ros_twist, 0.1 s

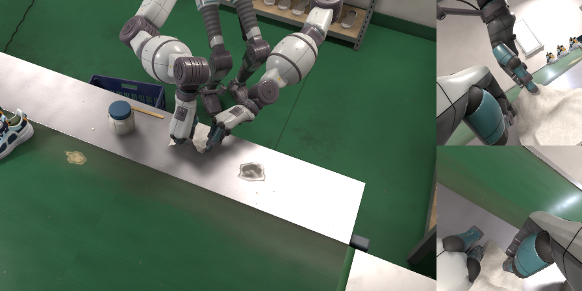R 846 -522 862, -17 18 -97, 64 -73 -25, 0, tips 20 48 154, 25 65 155, 9 56 78. L 889 -462 843, 30 -59 -75, -34 67 -66, 0, tips 30 -54 100, 26 -59 153, 8 -54 93. Camera 1678 -797 1997, -55 25 -80, 37 93 4

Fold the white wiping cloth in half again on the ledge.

right_twist: {linear: {x: -0.002, y: -0.005, z: 0.000}, angular: {x: 0.00, y: 0.00, z: 0.00}}
right_gripper: {position: 0.000}
right_thumb: {thumb_x: 0.000, thumb_y: 0.000, thumb_z: 0.000}
right_index: {index_x: 0.000, index_y: 0.000, index_z: 0.000}
right_middle: {middle_x: 0.000, middle_y: 0.000, middle_z: 0.000}
left_twist: {linear: {x: -0.075, y: 0.039, z: 0.026}, angular: {x: 0.00, y: 0.00, z: -0.09}}
left_gripper: {position: 0.000}
left_thumb: {thumb_x: 0.000, thumb_y: 0.000, thumb_z: 0.000}
left_index: {index_x: 0.000, index_y: 0.000, index_z: 0.000}
left_middle: {middle_x: 0.000, middle_y: 0.000, middle_z: 0.000}
